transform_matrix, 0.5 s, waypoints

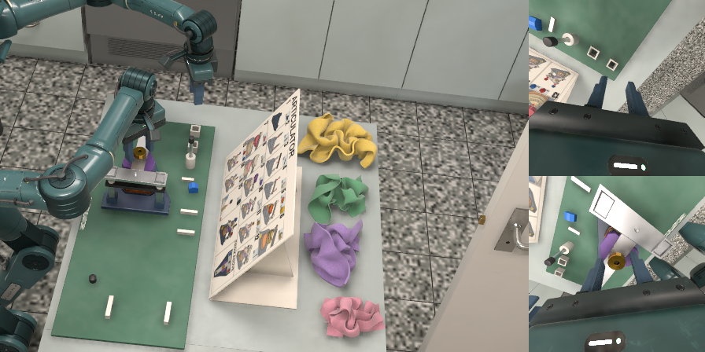R 451 55 138, 0 1 -100, -71 -70 -1, 45. L 556 266 136, 0 0 -100, -34 94 0, 34. Base. Camera 672 -1226 1543, 4 66 -75, 99 6 10
right matrix: 0.703 -0.711 -0.003 0.451 -0.711 -0.703 0.011 0.055 -0.010 -0.005 -1.000 0.138; gripper: 0.045
left matrix: -0.940 -0.342 -0.003 0.556 -0.342 0.940 0.000 0.266 0.003 0.001 -1.000 0.136; gripper: 0.034
base: 0.000 0.000 0.000

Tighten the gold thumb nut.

right matrix: 0.986 -0.166 -0.006 0.451 -0.166 -0.986 0.013 0.055 -0.008 -0.012 -1.000 0.139
left matrix: -0.941 -0.338 -0.004 0.556 -0.338 0.941 0.004 0.266 0.002 0.005 -1.000 0.136
